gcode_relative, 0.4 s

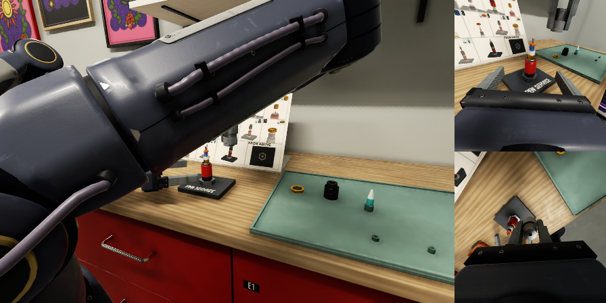R 534 -172 153, 0 0 -100, -60 -80 0, 29. L 502 -61 64, 73 -68 -9, -68 -73 0, 110. Base. Camera 16 -403 288, 87 40 -29, 41 -91 -3

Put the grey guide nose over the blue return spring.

T1 G91 G1 X7.0 Y57.1 Z2.6 A0.0 B0.0 C0.0 S0.0
T2 G91 G1 X0.1 Y0.4 Z0.0
